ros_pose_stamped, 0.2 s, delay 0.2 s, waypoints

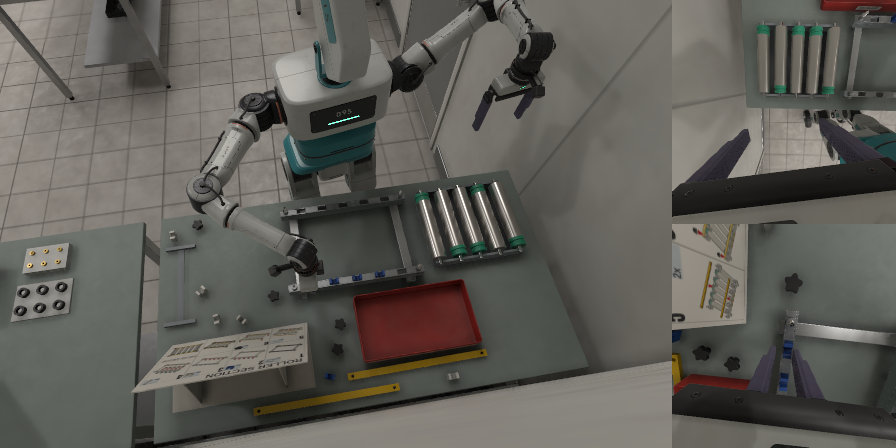R 527 -232 939, 1 3 -100, -98 20 -1, 30. L 303 428 1196, 0 0 -100, 0 -100 0, 128. Base. Camera 900 -272 2127, -41 13 -90, 32 95 -1
right_pose: {position: {x: 0.5268, y: -0.2322, z: 0.9389}, orientation: {x: -0.632, y: 0.775, z: 0.009, w: 0.017}}
right_gripper: {position: 0.0302}
left_pose: {position: {x: 0.3028, y: 0.4278, z: 1.1959}, orientation: {x: 1.000, y: 0.000, z: 0.000, w: 0.000}}
left_gripper: {position: 0.1280}
base: {forward: 0.0000, left: 0.0000, turn_left: 0.000}

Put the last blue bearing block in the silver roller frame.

right_pose: {position: {x: 0.6152, y: -0.1767, z: 0.9495}, orientation: {x: -0.373, y: 0.911, z: 0.060, w: 0.166}}
right_gripper: {position: 0.0448}
left_pose: {position: {x: 0.3027, y: 0.4278, z: 1.1958}, orientation: {x: 1.000, y: 0.000, z: 0.000, w: 0.000}}
